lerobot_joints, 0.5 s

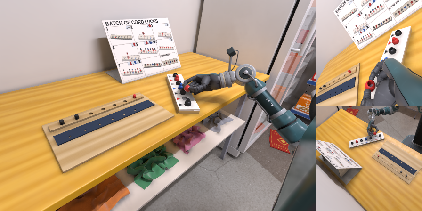R joints -7 36 29 118 -98 65 -127, 474 -267 66, 27 91 -31, 91 -35 -22, 11, tips 18 28 107, 18 63 107, 6 45 64, -10 42 57, -21 42 52. Torso joints 531. Base. Camera 138 249 367, 57 -62 -53, -71 -70 4
{"j1.pos": -7.5, "j2.pos": 36.0, "j3.pos": 28.9, "j4.pos": 118.0, "j5.pos": -98.1, "j6.pos": 65.3, "j7.pos": -127.0, "grip.pos": 11, "thumb_x.pos": 17.5, "thumb_y.pos": 27.9, "thumb_z.pos": 106.6, "index_x.pos": 18.4, "index_y.pos": 63.0, "index_z.pos": 107.3, "middle_x.pos": 6.2, "middle_y.pos": 44.5, "middle_z.pos": 64.4, "ring_x.pos": -10.1, "ring_y.pos": 42.0, "ring_z.pos": 57.5, "little_x.pos": -21.4, "little_y.pos": 41.5, "little_z.pos": 51.9, "t1.pos": 530.5, "forward.pos": 0.0, "left.pos": 0.0, "turn_left.pos": 0.0}

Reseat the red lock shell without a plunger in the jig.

{"j1.pos": -6.7, "j2.pos": 29.9, "j3.pos": 30.4, "j4.pos": 113.7, "j5.pos": -88.5, "j6.pos": 61.4, "j7.pos": -155.1, "grip.pos": 7, "thumb_x.pos": 17.1, "thumb_y.pos": 29.2, "thumb_z.pos": 105.0, "index_x.pos": 19.1, "index_y.pos": 58.4, "index_z.pos": 104.9, "middle_x.pos": 6.2, "middle_y.pos": 44.5, "middle_z.pos": 64.4, "ring_x.pos": -10.2, "ring_y.pos": 42.3, "ring_z.pos": 57.4, "little_x.pos": -21.1, "little_y.pos": 41.6, "little_z.pos": 51.8, "t1.pos": 530.5, "forward.pos": 0.0, "left.pos": 0.0, "turn_left.pos": 0.0}
